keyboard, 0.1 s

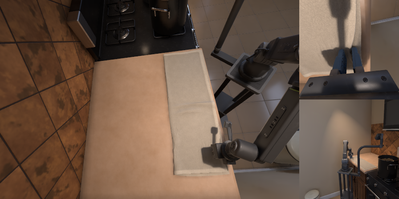R 218 681 21, -8 100 0, 100 8 3, 17. Camera 704, -11 92 38, 99 12 0

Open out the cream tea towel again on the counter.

> d1 x17
